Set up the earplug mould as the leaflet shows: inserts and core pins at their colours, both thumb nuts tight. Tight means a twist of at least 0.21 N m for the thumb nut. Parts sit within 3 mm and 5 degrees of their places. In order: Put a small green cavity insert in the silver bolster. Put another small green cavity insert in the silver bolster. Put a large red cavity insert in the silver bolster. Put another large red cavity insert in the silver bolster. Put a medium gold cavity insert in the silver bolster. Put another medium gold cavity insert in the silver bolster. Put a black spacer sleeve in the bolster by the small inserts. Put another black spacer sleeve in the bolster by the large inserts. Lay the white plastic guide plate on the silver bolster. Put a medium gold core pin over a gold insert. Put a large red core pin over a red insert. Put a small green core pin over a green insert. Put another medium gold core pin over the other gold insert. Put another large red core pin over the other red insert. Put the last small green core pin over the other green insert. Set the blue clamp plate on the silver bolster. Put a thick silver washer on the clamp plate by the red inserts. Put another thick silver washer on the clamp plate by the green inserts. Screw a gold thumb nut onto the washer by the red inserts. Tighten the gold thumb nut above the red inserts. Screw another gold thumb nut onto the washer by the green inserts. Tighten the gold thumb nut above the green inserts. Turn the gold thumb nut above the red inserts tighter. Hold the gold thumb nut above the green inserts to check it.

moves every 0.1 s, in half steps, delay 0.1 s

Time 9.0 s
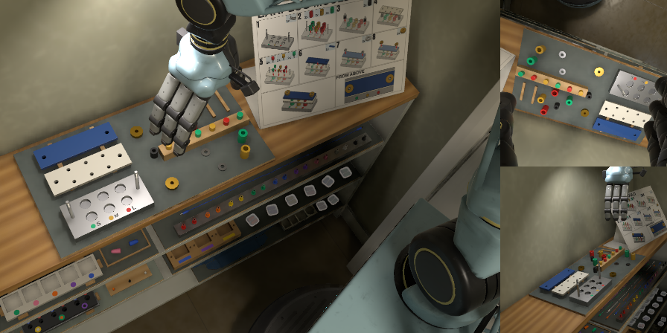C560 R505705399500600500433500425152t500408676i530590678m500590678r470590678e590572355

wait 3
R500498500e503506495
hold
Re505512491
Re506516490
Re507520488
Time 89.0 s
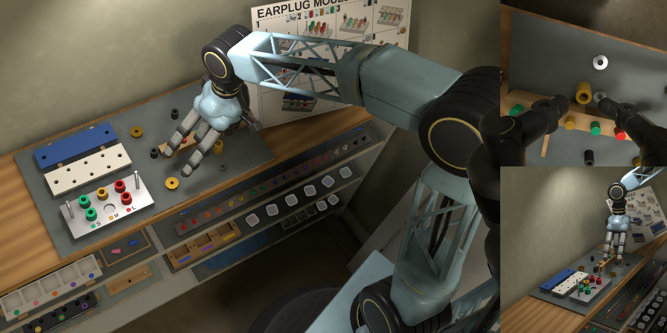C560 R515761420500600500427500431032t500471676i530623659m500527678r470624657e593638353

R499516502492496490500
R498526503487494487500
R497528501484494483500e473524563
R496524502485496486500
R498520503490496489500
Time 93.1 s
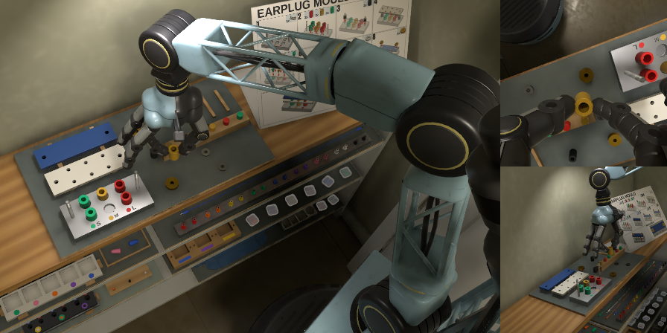C560 R488743397502599485400501491016t500479675i530594677m500518677r470604673e583640354

R451490458499534502500
R448494459499526502500t500508497m500487495
R445498457496516502500
R439504458495510504500
R439508458497506505500
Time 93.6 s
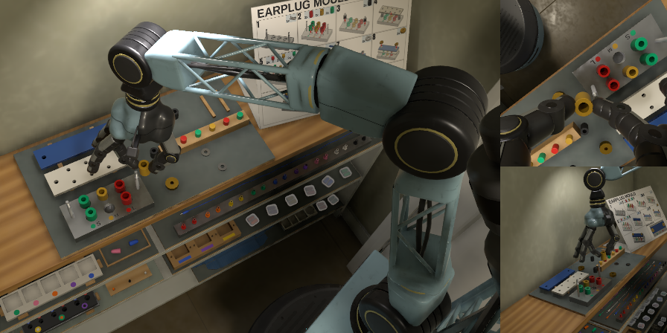C560 R474741385497599483401500516016t500479675i530594677m500518677r470604673e577642354

R438510460497504505500
R443514463497504505500
R457534474
R475550483
R490554494
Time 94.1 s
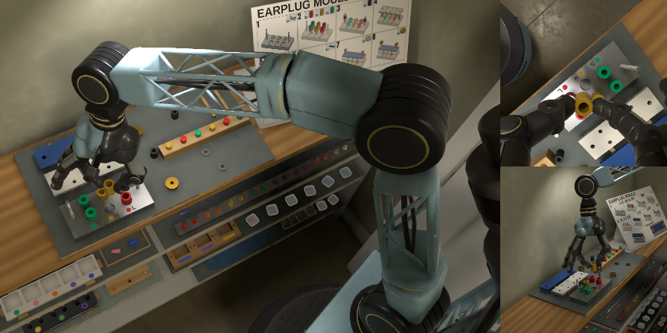C560 R459747376494598482402498519016t500479675i530594677m500518677r470604673e568645357

R497544498
R501540498
R501538498
R500530500
R502520501
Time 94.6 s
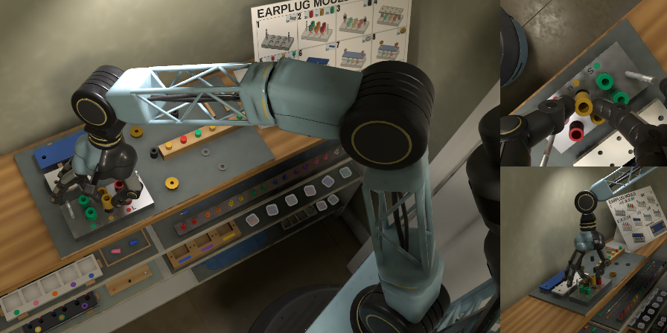C560 R458759375494598481402497519016t500479675i530594677m500518677r470604673e566647359

hold
R500502500
R500500500
hold
hold
hold
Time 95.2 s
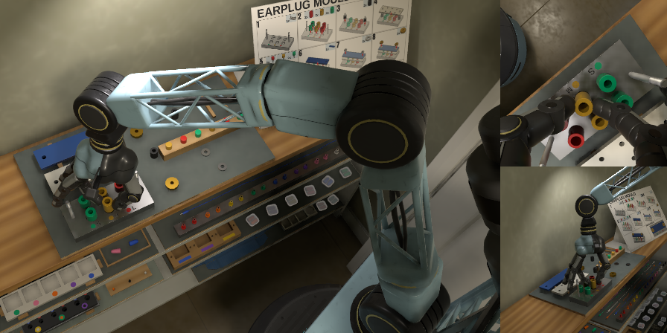C560 R459761375493598481402497519016t500479675i530594677m500518677r470604673e565647360

R500500500
R500502500
hold
R502502501
R502504501
R500506500
R500506500
